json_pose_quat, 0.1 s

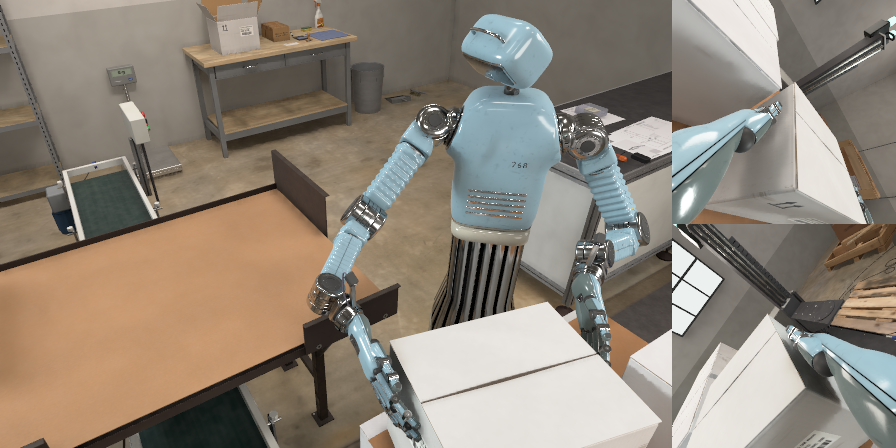R 653 -133 249, -28 95 -10, 91 23 -34, 48, tips 57 141 61, 30 199 96, 5 211 102, -18 202 95, -44 175 77. L 488 128 252, 45 -89 2, -84 -41 36, 50, tips 57 -140 61, 29 -204 87, 8 -210 104, -20 -206 88, -45 -177 74. Camera 1292 -109 997, -80 -23 -55, -25 97 -3
{"right": {"position": [0.653, -0.133, 0.249], "rotation": [0.599, -0.541, -0.506, -0.302], "gripper": 0.048, "thumb": [0.057, 0.141, 0.061], "index": [0.030, 0.199, 0.096], "middle": [0.005, 0.211, 0.102], "ring": [-0.018, 0.202, 0.095], "little": [-0.044, 0.175, 0.077]}, "left": {"position": [0.488, 0.128, 0.252], "rotation": [0.479, 0.653, -0.253, 0.529], "gripper": 0.050, "thumb": [0.057, -0.140, 0.061], "index": [0.029, -0.204, 0.087], "middle": [0.008, -0.210, 0.104], "ring": [-0.020, -0.206, 0.088], "little": [-0.045, -0.177, 0.074]}}

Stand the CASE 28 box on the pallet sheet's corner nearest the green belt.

{"right": {"position": [0.656, -0.141, 0.251], "rotation": [0.609, -0.525, -0.515, -0.297], "gripper": 0.042, "thumb": [0.058, 0.140, 0.060], "index": [0.028, 0.201, 0.094], "middle": [0.011, 0.199, 0.116], "ring": [-0.020, 0.205, 0.090]}, "left": {"position": [0.481, 0.126, 0.258], "rotation": [0.495, 0.630, -0.278, 0.529], "gripper": 0.033, "index": [0.029, -0.204, 0.086], "middle": [0.009, -0.192, 0.123], "little": [-0.045, -0.178, 0.073]}}
